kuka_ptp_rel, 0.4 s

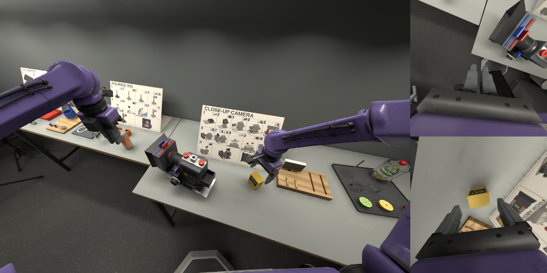R joints 148 26 9 119 -34 -45 111, 439 -266 984, 0 0 -100, 92 40 0, 82. L joints 131 60 66 101 -27 -122 -110, 479 299 1186, 0 0 -100, -18 -98 0, 12. Torso joints 818. Base. Camera 131 -4 1537, 70 -3 -71, -4 -100 0

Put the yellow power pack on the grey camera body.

R: PTP_REL {A1 -6.75, A2 -2.55, A3 -0.87, A4 -1.65, A5 -3.57, A6 7.30, A7 -0.45}
L: PTP_REL {A1 0.11, A2 0.06, A3 0.00, A4 0.20, A5 0.04, A6 -0.03, A7 0.15}
